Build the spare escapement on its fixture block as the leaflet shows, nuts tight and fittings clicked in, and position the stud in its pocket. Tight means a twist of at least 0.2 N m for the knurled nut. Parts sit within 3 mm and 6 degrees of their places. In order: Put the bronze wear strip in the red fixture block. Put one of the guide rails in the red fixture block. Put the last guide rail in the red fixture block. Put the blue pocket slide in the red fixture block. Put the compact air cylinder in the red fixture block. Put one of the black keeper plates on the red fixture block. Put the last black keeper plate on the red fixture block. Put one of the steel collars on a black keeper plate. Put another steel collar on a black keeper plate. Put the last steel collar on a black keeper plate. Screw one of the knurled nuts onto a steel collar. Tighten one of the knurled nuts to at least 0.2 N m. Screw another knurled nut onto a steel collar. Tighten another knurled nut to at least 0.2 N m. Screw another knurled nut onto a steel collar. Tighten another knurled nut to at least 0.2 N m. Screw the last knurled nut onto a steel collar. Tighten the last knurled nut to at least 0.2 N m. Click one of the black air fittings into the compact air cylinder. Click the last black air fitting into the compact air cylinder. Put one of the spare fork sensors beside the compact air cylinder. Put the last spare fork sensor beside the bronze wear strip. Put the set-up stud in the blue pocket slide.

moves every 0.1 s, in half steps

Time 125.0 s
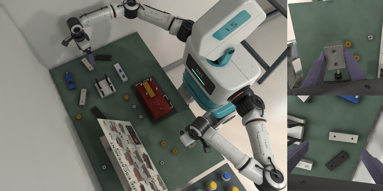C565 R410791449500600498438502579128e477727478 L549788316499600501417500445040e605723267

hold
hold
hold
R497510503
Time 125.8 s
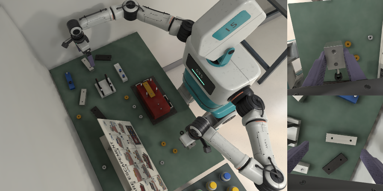C565 R408798450501600498438502578128e476730476 L549788316499600501417500445040e605723267

R488540511
R488542511
R487542508
R488542509
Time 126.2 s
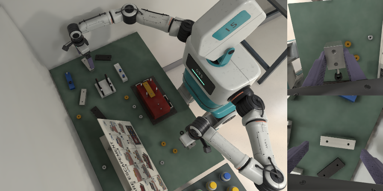C565 R405807453501600498438502578128e475734474 L549788316499600501417500445040e605723267

R491542507500498500500
R494542504
R496542501
R498540499
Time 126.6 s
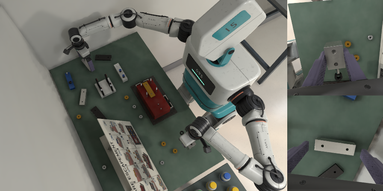C565 R404816454501600498437502578128e474739471 L549788316499600501417500445040e605723267

R500534500
R500524500
R498516499
R500510500
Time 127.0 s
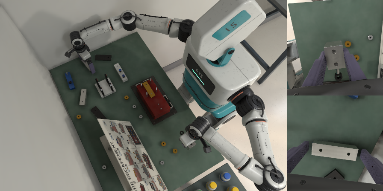C565 R403822453501600498437502578128e474742470 L549788316499600501417500445040e605723267

hold
hold
R500498500
hold
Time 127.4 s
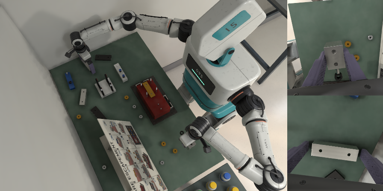C565 R403823453501600498437502578128e474742470 L549788316499600501417500445040e605723267

hold
R500500500500500500460
R500500500500500500460
R500500500500500500460
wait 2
R500500500500500500460
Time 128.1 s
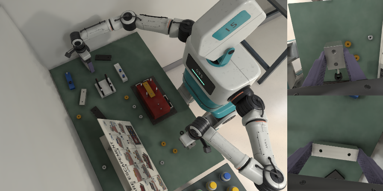C565 R403823453501600498437502578104e474742470 L549788316499600501417500445040e605723267

R500500500500500500490
R500500500500500500490
R500500500500500500490
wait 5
R499478502e502482505
R499454502
R500430500
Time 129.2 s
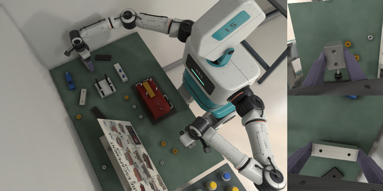C565 R403818454500600498437502578104e474739471 L549788316499600501417500445040e605723267

R503418497
R510412497
R520416492
R543436481500502500500
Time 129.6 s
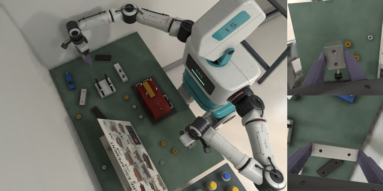C565 R405800453500600498437502578104e476731475 L549788316499600501417500445040e605723267

R565456472500504500500e527476556
R575470467
R580478465499504497500
R582482466
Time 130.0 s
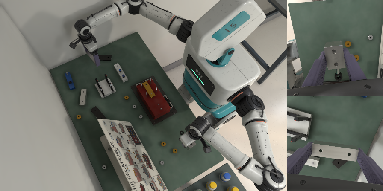C565 R421792446499600499439501579104e482728487 L549788316499600501417500445040e605723267

R584486466499504497500
R583486464499504497500
R580486461499504497500e514494520
R580484461
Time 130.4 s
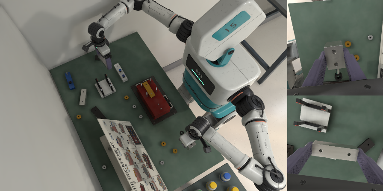C565 R439789438499600498442501581104e486728493 L549788316499600501417500445040e605723267

R582482461499504497500
R583482464
R581482463499504497500
R581484463
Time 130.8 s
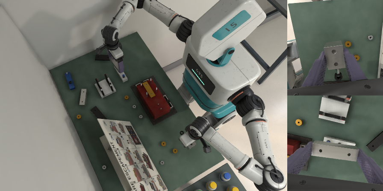C565 R457785430499600498444501583104e487727495 L549788316499600501417500445040e605723267

R581486463501502498500
R581486463501504498500e495482490
R581486463499504497500
R581486463499504497500
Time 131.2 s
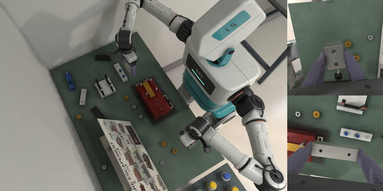C565 R475782422499600498446501584104e487724493 L549788316499600501417500445040e605723267

R579490462
R578494460499502497500
R579498458499504497500
R579506456e480470450
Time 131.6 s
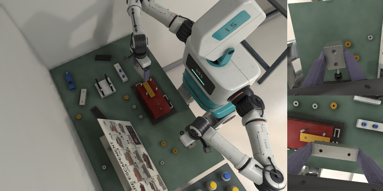C565 R492781414499600498449501586104e483720486 L549788316499600501417500445040e605723267

R577512457499502497500
R564520463499504497500
R549530471
R527532484
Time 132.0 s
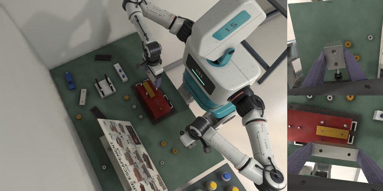C565 R506786406500600498450502587104e478715474 L549788316499600501417500445040e605723267

R508528494
R501516498500500500500
hold
hold
